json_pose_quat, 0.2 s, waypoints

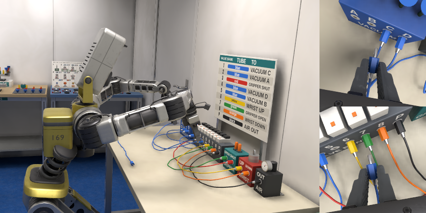R 552 -25 97, 36 -6 -93, -17 -99 0, 15. L 552 291 95, 36 6 -93, 17 -99 0, 15. Base. Camera -87 -1348 521, 31 93 -19, 95 -31 6
{"right": {"position": [0.552, -0.025, 0.097], "rotation": [0.016, 0.979, -0.083, 0.185], "gripper": 0.015}, "left": {"position": [0.552, 0.291, 0.095], "rotation": [0.017, -0.979, -0.084, -0.186], "gripper": 0.015}, "base": [0.000, 0.000, 0.000]}

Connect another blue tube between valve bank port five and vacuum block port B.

{"right": {"position": [0.569, 0.016, 0.083], "rotation": [0.002, 0.981, -0.019, 0.192], "gripper": 0.011}, "left": {"position": [0.569, 0.311, 0.081], "rotation": [0.004, -0.982, -0.016, -0.187], "gripper": 0.012}}
